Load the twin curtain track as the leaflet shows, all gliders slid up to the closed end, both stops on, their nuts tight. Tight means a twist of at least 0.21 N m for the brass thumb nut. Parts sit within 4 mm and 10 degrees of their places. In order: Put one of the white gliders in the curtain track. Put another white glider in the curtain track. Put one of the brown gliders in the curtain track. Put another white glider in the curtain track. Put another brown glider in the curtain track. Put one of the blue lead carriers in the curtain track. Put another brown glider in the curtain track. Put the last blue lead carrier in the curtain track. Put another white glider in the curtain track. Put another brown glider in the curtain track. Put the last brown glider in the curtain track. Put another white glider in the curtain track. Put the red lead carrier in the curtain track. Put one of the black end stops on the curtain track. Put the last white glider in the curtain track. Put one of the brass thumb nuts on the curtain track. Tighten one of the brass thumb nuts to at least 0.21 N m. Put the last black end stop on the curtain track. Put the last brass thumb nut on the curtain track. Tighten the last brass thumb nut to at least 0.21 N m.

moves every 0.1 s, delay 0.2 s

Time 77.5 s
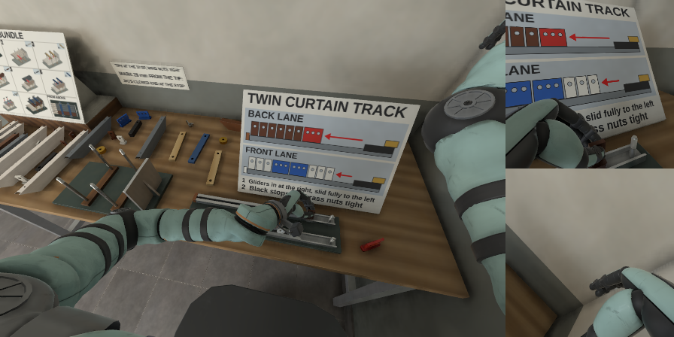C552 R618544351499600499520501598081t513490603i518589604m503589605e566542296 L537624310573568491479510403000t513467603i517454604m504455605e426607292 E512546

Lt501495498
hold
L499498499
hold
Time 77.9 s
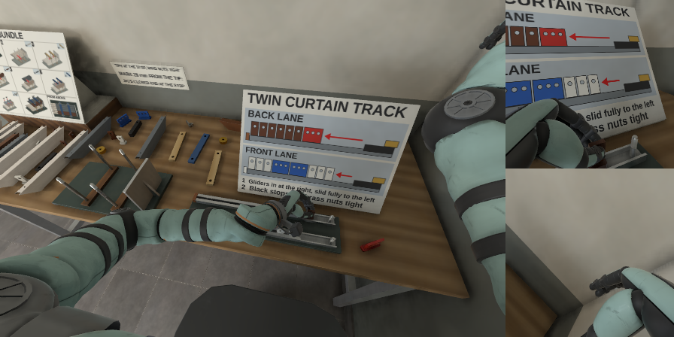C552 R618544351499600499520501598081t513490603i518589604m503589605e566542297 L537624310573568491479510403000t513467603i517454604m504455605e426607292 E512546

L500498499
L500498498
L500499498
L499500499
L499501499
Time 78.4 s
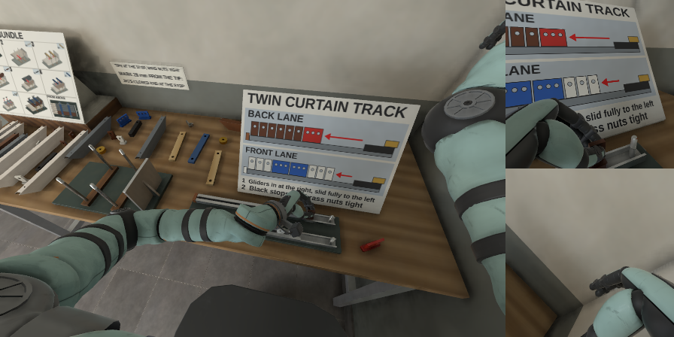C552 R618544351499600499520501598081t513490603i518589604m503589605e566542297 L537624309573568491479510403000t513467603i517454604m504455605e426607291 E512546

L500502499
L500498499
hold
hold
